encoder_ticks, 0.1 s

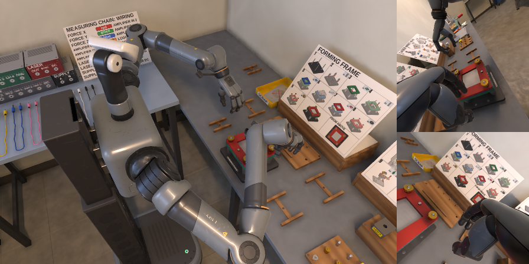R joints 35 62 -27 128 53 -80 41, 554 -181 207, 0 0 -100, 96 28 0, 36, tips 17 21 123, 26 73 124, 6 74 125, -15 73 121. L joints 67 84 -59 130 105 -51 -13, 481 114 211, 1 0 -100, -32 95 0, 36, tips 18 -21 123, 26 -73 124, 6 -74 125, -15 -73 121. Torso joints 605. Base. Camera 37 -649 1014, 25 63 -74, 92 -40 -3
2441,2758,1736,3502,2652,1132,2519,36,17,21,123,26,73,124,6,74,125,-15,73,121,2814,3007,1379,3531,3245,1462,1905,36,18,-21,123,26,-73,124,6,-74,125,-15,-73,121,605,0,0,2048

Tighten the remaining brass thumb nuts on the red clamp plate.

2414,2794,1791,3502,2725,1148,2450,55,17,10,123,27,84,124,6,84,125,-16,84,121,2810,3031,1398,3504,3295,1439,1857,57,16,-9,123,27,-85,124,6,-86,125,-16,-85,121,605,0,0,2048
